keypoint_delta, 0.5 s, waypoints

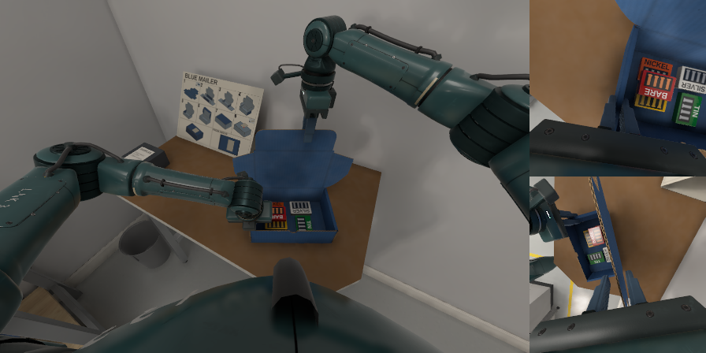R 110 291 441, 0 100 -1, 1 1 100, 28. L -38 513 320, -1 94 34, 100 1 0, 9. Base. Camera 576, 0 71 70, 100 0 0

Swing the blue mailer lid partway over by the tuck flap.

R501513500499501529499500473 L500503498493500502511500502 B500500500
